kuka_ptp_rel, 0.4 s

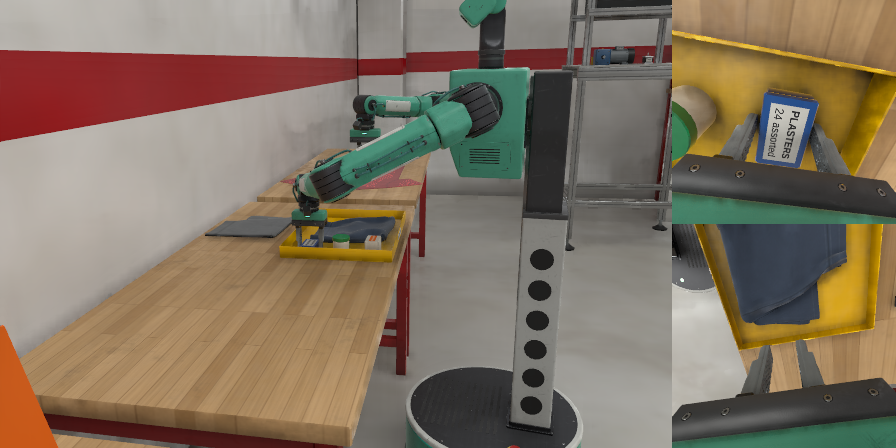R joints 76 57 -76 116 -96 95 -40, 517 -276 250, 0 0 -100, 99 14 0, 28. L joints 63 22 -88 80 66 -79 -22, 608 75 21, 0 1 -100, 99 13 0, 61. Torso joints 720. Base. Camera -88 1759 604, 32 -91 -27, -94 -33 -2

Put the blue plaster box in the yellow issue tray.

L: PTP_REL {A1 0.12, A2 0.06, A3 0.09, A4 0.19, A5 0.08, A6 -0.19, A7 0.06}
L: GRIP(71.9)
